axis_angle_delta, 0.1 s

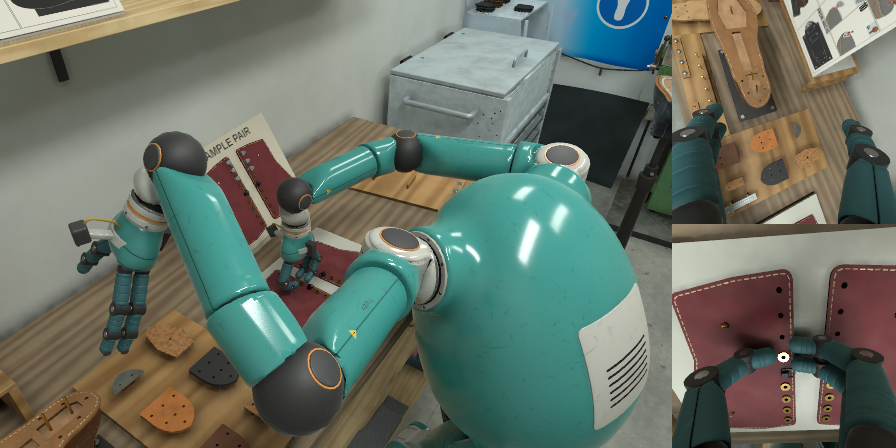R 373 224 843, 0 0 -100, 31 -95 0, 13, tips 0 -16 130, 12 14 130, -12 14 131. L 244 625 1129, 20 54 -82, 98 -7 19, 126, tips 0 75 145, 12 -74 147, -12 -74 147. Base. Camera -338 676 1611, 64 -50 -58, -62 -79 0

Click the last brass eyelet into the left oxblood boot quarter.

right position: 0.0 0.0 0.1; gripper: 1.2; thumb: 0.0 0.2 0.0; index: 0.0 -0.2 0.0; middle: 0.0 -0.2 0.0
base: 0.0 0.0 0.0
